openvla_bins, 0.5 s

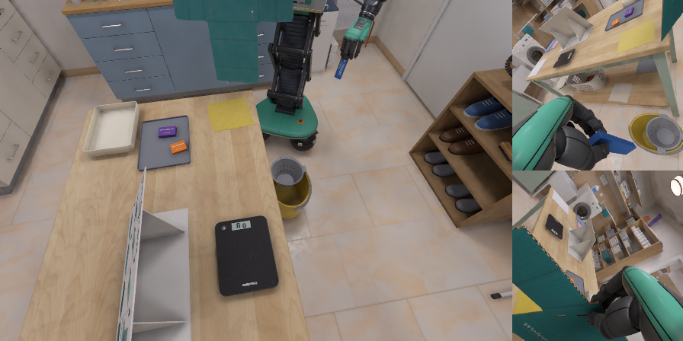R -14 -660 889, -37 67 65, -22 62 -75, 0, tips 15 37 124, 22 49 125, 5 50 126, -12 50 120, -28 48 109. L 372 -481 1028, 2 55 83, 64 -65 42, 9, tips 15 -33 125, 21 -57 126, 4 -57 126, -12 -50 122, -27 -52 109. Base. Camera 1657, -2 -55 -83

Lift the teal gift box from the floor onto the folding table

128 128 128 128 128 128 1 128 128 128 128 128 128 128 128 128 128 128 128 128 128 128 128 128 128 128 128 128 0 128 128 128 128 128 128 128 128 128 128 128 128 128 128 128 150 35 160
